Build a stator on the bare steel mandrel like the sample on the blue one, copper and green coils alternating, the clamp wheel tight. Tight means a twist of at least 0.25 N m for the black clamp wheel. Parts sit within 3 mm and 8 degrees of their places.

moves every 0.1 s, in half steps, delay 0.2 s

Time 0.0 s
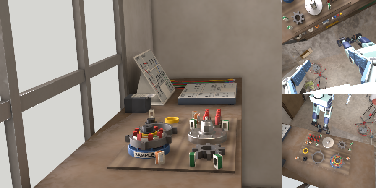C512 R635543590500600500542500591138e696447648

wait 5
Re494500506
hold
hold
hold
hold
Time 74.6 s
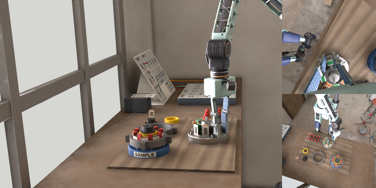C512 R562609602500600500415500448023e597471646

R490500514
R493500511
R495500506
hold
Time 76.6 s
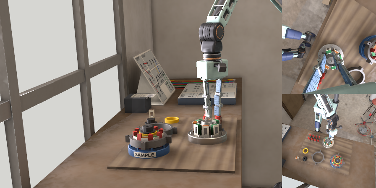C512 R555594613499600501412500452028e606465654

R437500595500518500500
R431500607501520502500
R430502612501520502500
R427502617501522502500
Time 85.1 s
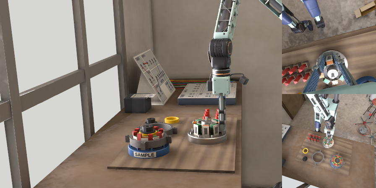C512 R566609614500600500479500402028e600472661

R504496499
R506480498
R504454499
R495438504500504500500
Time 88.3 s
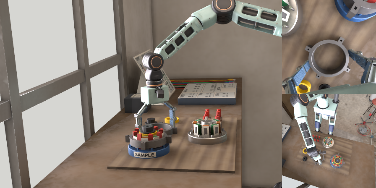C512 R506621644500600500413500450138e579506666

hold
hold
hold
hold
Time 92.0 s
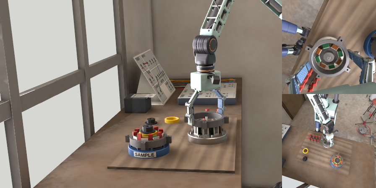C512 R552606618499600501415500447129e599472656

R502508499
R502512499
R500514500
R500514500
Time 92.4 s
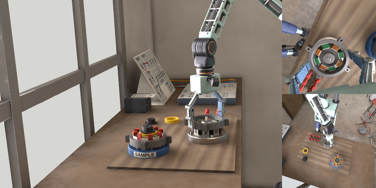C512 R552609618500600501415500447129e597474657

R500510500
R502506499
R499500498
R500500500
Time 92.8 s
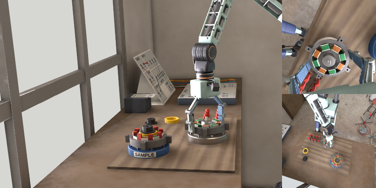C512 R552613618500600501415500447129e595475656

hold
hold
R500494500
hold
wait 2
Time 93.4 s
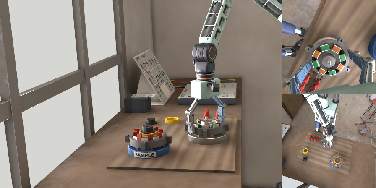C512 R552613618500600501415500447129e595475656

R500500500500500500515
hold
hold
hold
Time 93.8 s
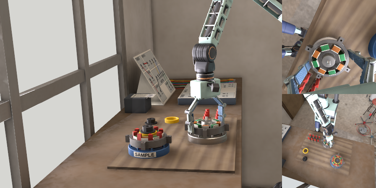C512 R552613618500600500415500447138e595476656

R502494499
R500476500
R501456502
R501442502
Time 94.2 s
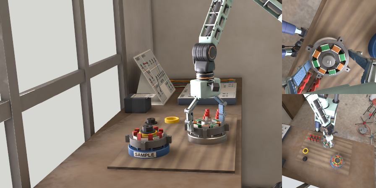C512 R552611618500600500415500447138e595475656

R497446505500506500500
R491470519500516500500
R483492541500532500500
R471500563499550498500
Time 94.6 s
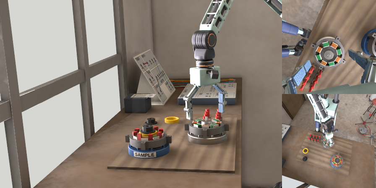C512 R551600619499600501413500450138e602469657

R461498585500568500460
R453500606500586500460
R447500621500596500460
R443502627500600500460
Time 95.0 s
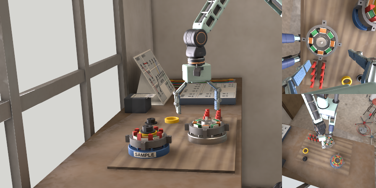C512 R543600638500600500400500501133e603470662

R445502626501602502460
R445500622503598501470
R449502614502592499500
R458508595501576502500
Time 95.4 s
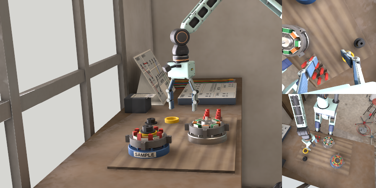C512 R533600662501600500423501563086e601473667

R470518572503558501500
R479528546503536501500
R487532525503520501500
R495520512
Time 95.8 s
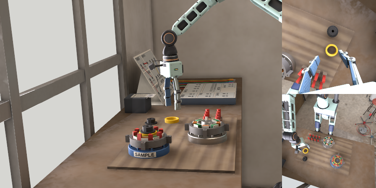C512 R525604682501600500467501595078e595483671

R499504503501502502500
hold
hold
R501512497
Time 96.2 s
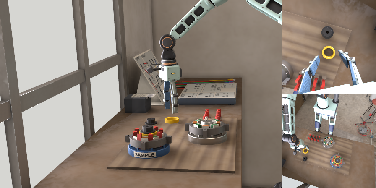C512 R524606684500600500471500596078e594484672

R501526496
R499538498
R498538501
R500530500
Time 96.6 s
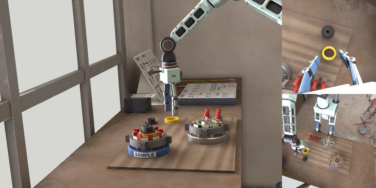C512 R524611683500600500471500596078e592486672

R500518500
hold
R500502500
R500500500500500500472
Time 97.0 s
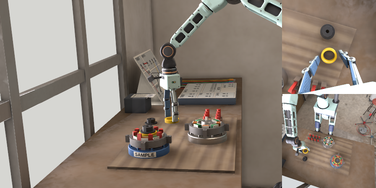C512 R524616683500600500471500596078e591489672

hold
hold
R499500498
hold
